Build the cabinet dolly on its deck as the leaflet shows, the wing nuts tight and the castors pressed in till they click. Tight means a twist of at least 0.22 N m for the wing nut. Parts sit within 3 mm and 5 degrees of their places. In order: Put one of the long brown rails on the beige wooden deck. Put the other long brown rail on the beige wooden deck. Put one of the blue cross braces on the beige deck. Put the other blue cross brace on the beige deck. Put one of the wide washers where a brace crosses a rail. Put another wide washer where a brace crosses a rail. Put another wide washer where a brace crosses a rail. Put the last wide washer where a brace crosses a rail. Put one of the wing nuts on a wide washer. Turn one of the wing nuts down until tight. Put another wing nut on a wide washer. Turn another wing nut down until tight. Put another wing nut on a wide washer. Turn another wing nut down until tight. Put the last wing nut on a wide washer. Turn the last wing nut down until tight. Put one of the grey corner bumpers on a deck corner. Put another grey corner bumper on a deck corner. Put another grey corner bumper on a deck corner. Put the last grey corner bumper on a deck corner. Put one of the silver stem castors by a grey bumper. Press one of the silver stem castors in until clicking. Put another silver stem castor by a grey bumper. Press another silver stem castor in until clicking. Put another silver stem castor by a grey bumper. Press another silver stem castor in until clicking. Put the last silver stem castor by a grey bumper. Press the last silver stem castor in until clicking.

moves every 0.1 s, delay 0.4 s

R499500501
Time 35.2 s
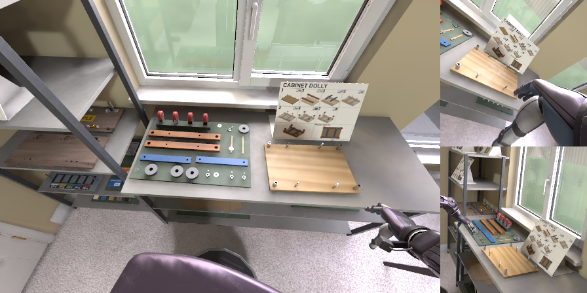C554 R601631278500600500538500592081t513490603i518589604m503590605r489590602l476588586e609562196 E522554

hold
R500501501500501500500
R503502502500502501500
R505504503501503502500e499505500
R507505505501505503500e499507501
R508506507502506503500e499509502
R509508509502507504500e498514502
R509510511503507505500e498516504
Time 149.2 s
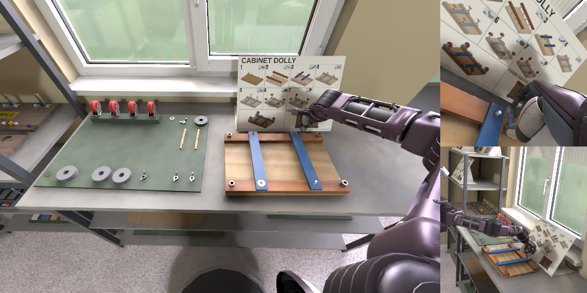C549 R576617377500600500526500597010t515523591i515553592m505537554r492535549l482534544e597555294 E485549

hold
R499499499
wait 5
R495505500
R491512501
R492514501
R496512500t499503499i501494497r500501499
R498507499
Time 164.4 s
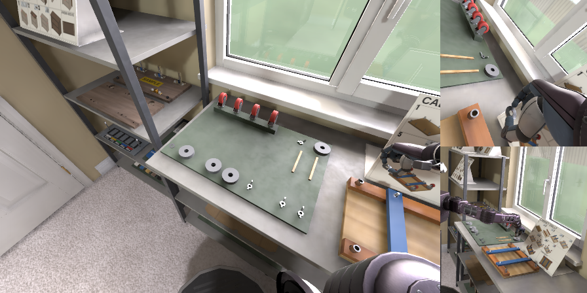C549 R627612323499600500503500600009t514521590i516547591m505538554r491535548l482535543e612554236 E485549

Rt500504501i500499501
Rt500504501
Rt500505500
R497499501500501500500t500496500i498513500
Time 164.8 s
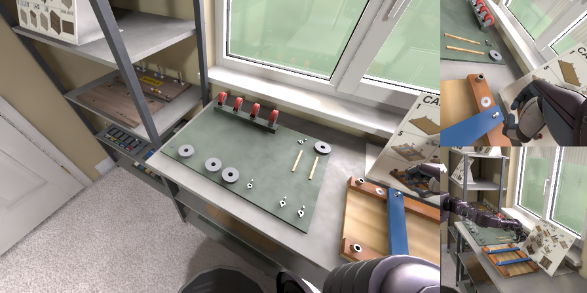C549 R635616312500600500500500600003t514524590i516543591m505537556r491535549l482534545e610557230 E485549

R491498502500506500500t500490500i498518500
R484496504500511499500
R477496506499514499500
R474497507499515500500
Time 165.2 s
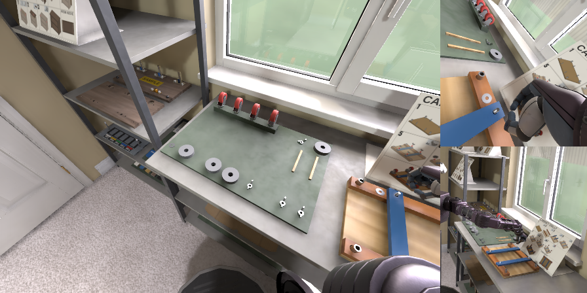C549 R635617312500600500500500600000t514528591i516545591m505537562r491533556l482533550e610557230 E485549

R478498507500512500500
R485499505501509500500
R493499503
R497500501
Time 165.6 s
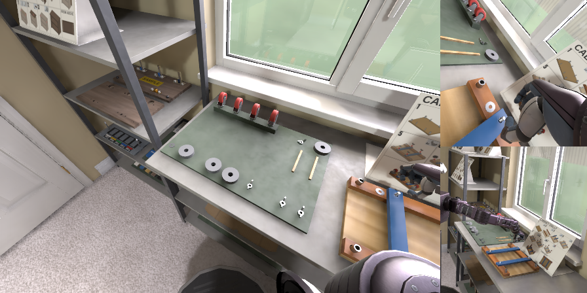C549 R628615313500600499518501598018t514518591i514560591m505537562r491534556l482533550e610549229 E485549

hold
hold
hold
hold
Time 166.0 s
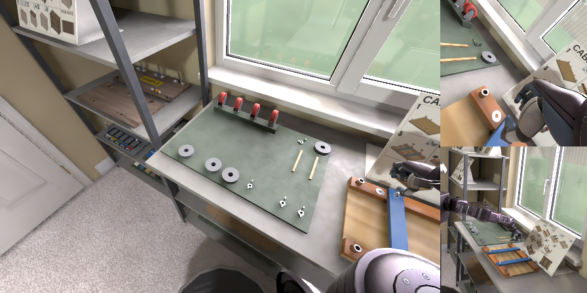C549 R624615315500600500526500597018t514518591i514561591m505537562r491534556l482533550e610548230 E485549

hold
hold
R499500501
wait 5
R498512502
R497524504
R497529504
R498527502
R498520501
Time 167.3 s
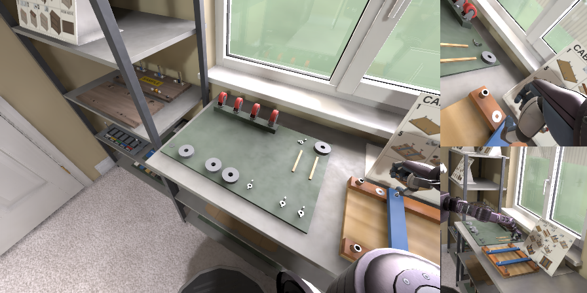C549 R624616315500600500526500597018t514518591i514561591m505537562r491534556l482533550e611548231 E485549

R499514500
R499507500
hold
hold
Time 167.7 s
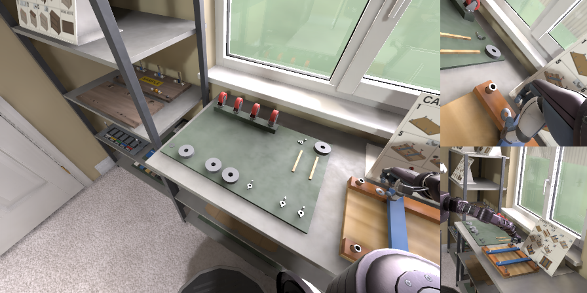C549 R623627316500600500526500597018t514518591i514561591m505537562r491534556l482533550e612551235 E485549

hold
R499500500
R499501500t500505500i500495500
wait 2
Ri500495500
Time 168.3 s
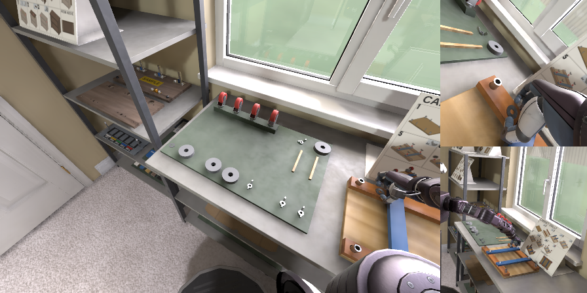C549 R624630316500600500526500597018t514518591i514561591m505537562r491534556l482533550e612552236 E485549

Rt500502500
Ri500495500
Rt500500499i500499499r500500499l500500499
R499501500t501503498i501496498m500500498r500500498l500500498
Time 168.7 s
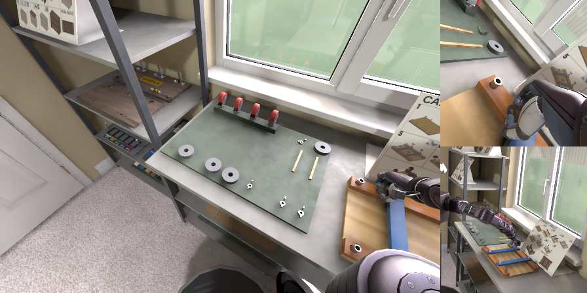C549 R624630316500600500526500597011t514523591i514555591m505537562r491534556l482533550e612552236 E485549

Ri501497498m500500497r500500497
Rt501505498i501495498l501500498
R499501500m500500497r500500498l501500498
Rm500500497r500500498
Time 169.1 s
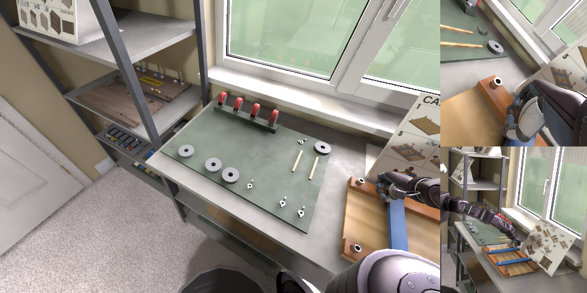C549 R624630316500600500526500597011t514522591i515554592m505537562r491534555l482533550e612552236 E485549

Rr500500498l500500498
hold
Rm500500497r500500498l500500498
hold
hold
